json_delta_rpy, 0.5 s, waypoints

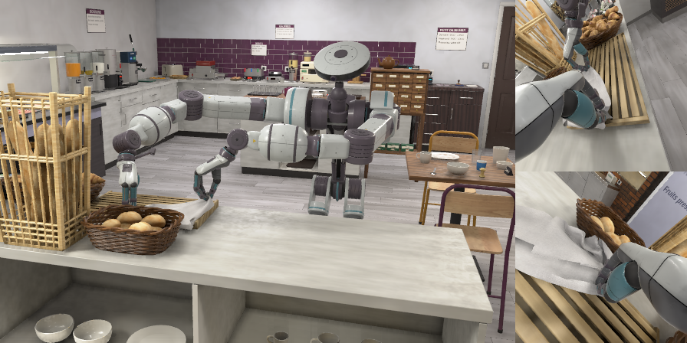R 769 -694 963, 0 0 -100, 94 35 0, 0, tips 21 54 150, 29 67 153, 6 68 152. L 649 -433 993, 1 0 -100, -37 93 0, 0, tips 20 -52 152, 30 -69 155, 6 -67 154. Camera 2397 190 1599, -94 -23 -27, -24 97 1

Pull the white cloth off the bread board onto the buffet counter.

{"right": {"position": {"x": -4.6, "y": -0.6, "z": 15.5}, "rotation": {"roll": -0.1, "pitch": 0.1, "yaw": 0.0}, "thumb": {"thumb_x": 2.2, "thumb_y": 7.5, "thumb_z": -2.8}, "index": {"index_x": 0.0, "index_y": -7.1, "index_z": -2.1}, "middle": {"middle_x": 0.1, "middle_y": -0.8, "middle_z": -0.3}}, "left": {"position": {"x": 0.5, "y": -0.3, "z": -0.5}, "thumb": {"thumb_x": 2.0, "thumb_y": -6.0, "thumb_z": -1.9}, "index": {"index_x": -0.1, "index_y": 6.2, "index_z": -2.3}, "middle": {"middle_x": 0.2, "middle_y": 0.7, "middle_z": -0.3}}}
